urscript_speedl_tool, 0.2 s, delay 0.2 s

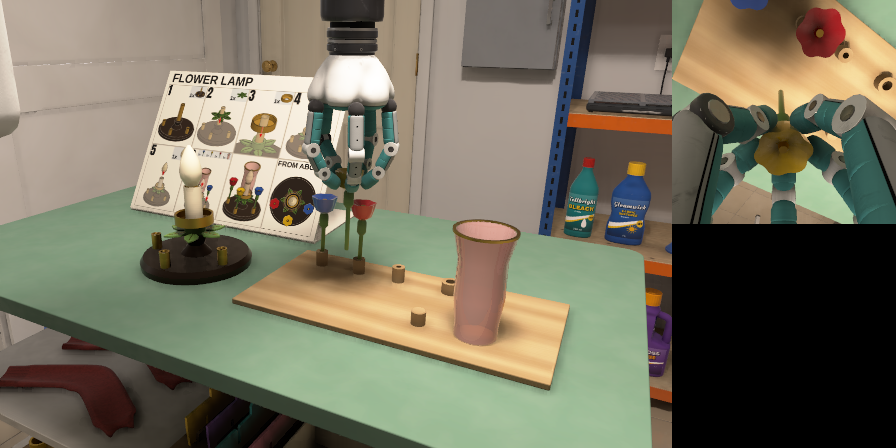R 20 169 675, 1 100 1, 67 1 -75, 25, tips 0 -21 146, 20 -7 146, 13 16 147, -12 16 146, -20 -6 146. Base. Camera 338, 0 33 95, 100 -1 0

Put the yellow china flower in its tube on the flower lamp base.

speedl(in_tool([-0.163, -0.164, -0.002, 0.00, 0.02, -0.54]), a=5)
rq_move(238)
set_thumb([0.000, 0.000, 0.000])
set_index([0.000, 0.000, 0.000])
set_middle([0.000, 0.000, 0.000])
set_ring([0.000, 0.000, 0.000])
set_little([0.000, 0.000, 0.000])
set_base([0.000, 0.000, 0.00])
